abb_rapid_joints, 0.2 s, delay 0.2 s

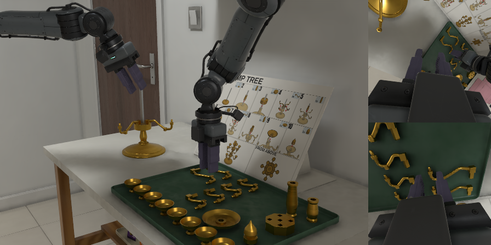R joints 37 33 -91 80 -48 -35 -43, 324 -182 58, -1 0 -100, 24 97 0, 27. L joints -9 33 -50 126 -4 -69 81, 291 58 255, 38 -24 -89, 23 -91 35, 29. Torso joints 701. Base. Camera -497 -855 450, 71 66 -25, 67 -74 -2
T_ROB_R: MoveAbsJ [37.3,33.2,-90.7,80.2,-48.0,-35.5,-42.5], vmax, fine, tool0;
T_ROB_R: g_MoveTo 26.7;
T_ROB_L: MoveAbsJ [-9.0,33.4,-49.8,126.0,-4.2,-69.4,81.0], vmax, fine, tool0;
T_ROB_L: g_MoveTo 29.1;
Set_torso [701.0];
Set_base [0.0,0.0,0.0];

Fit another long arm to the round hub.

T_ROB_R: MoveAbsJ [35.9,30.3,-92.1,73.6,-43.3,-33.5,-46.3], vmax, fine, tool0;
T_ROB_L: MoveAbsJ [-11.5,34.0,-46.8,128.1,-11.4,-66.1,79.5], vmax, fine, tool0;
Set_base [0.0,0.2,0.0];
